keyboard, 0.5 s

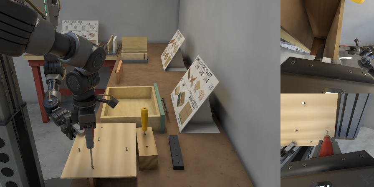R -166 457 628, -1 100 0, 26 0 -97, 27. L -245 581 827, 67 0 -75, 0 -100 0, 22. Base. Camera 1469, 0 42 91, 100 0 0

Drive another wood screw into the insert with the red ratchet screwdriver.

R> d1 s1 q64 x27
